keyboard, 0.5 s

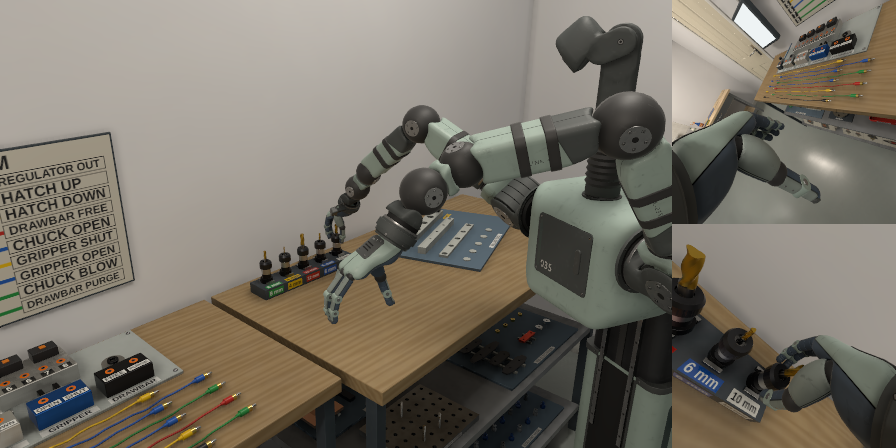R -15 632 1588, 1 100 0, -57 1 82, 41, tips 13 12 104, 20 66 105, 6 66 105, -8 34 56. L 27 423 775, 0 100 0, 95 0 33, 81, tips 13 10 103, 18 -89 104, 3 -89 105, -11 -90 102. Base. Camera 1579, -1 35 94, 100 3 0

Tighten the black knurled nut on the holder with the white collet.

R> f1 q60 j1 x5 thumb -1 4 0 index 0 -3 0 middle 0 -3 0
